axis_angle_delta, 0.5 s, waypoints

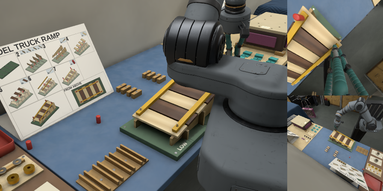R 144 -490 153, -7 -19 -98, -35 -91 20, 14. Base. Camera 123 535 572, 29 -82 -50, -94 -33 0

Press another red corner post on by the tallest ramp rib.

position: 0.0 0.1 -0.1; rotation: 0.14 0.99 0.01 0.1; gripper: 0.0
base: 0.0 0.0 0.0
